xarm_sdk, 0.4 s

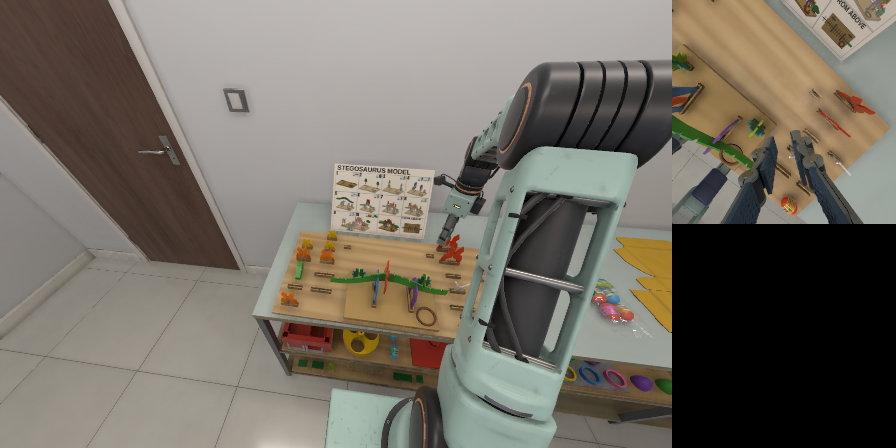R 531 -137 223, 0 0 -100, 83 -56 1, 22. Base. Camera 2 145 735, 73 9 -68, 12 -99 0
arm.set_servo_cartesian([531.3, -136.5, 222.5, 179.7, 0.1, 56.2])
arm.set_gripper_position(136)
base.move(0.0, 0.0, 0.0)

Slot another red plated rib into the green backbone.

arm.set_servo_cartesian([566.6, -188.9, 203.8, 179.5, 0.2, 72.6])
base.move(0.0, -0.1, 0.0)
